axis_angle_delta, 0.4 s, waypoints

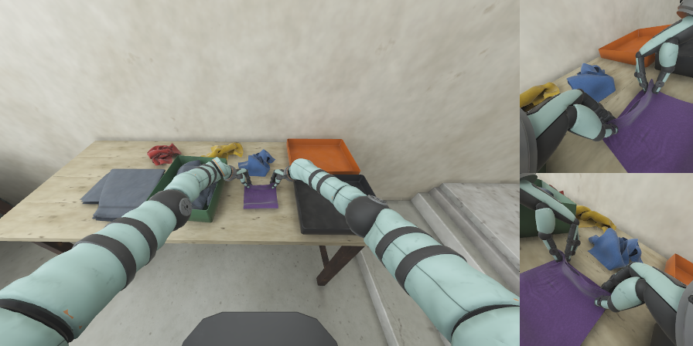R 648 -60 827, -15 36 -92, 97 25 -6, 3, tips 13 31 105, 17 46 106, 3 48 105. L 652 50 829, -16 -42 -90, -96 28 4, 3, tips 12 -30 105, 17 -44 106, 3 -47 105. Base. Head 0 40. Camera 118 0 1428, 71 0 -70, 0 -100 0

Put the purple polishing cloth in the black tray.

right position: 0.4 0.1 0.5; rotation: 0.17 -0.82 0.54 0.4; gripper: 2.5; thumb: 0.0 -1.1 -0.1; index: 0.0 1.3 -0.1; middle: 0.0 1.0 0.0
left position: 0.2 0.1 0.3; rotation: -0.10 -0.93 0.36 0.4; gripper: 2.5; thumb: 0.1 0.9 -0.1; index: 0.0 -1.4 -0.1; middle: 0.0 -1.1 0.0
base: 0.0 0.0 0.0
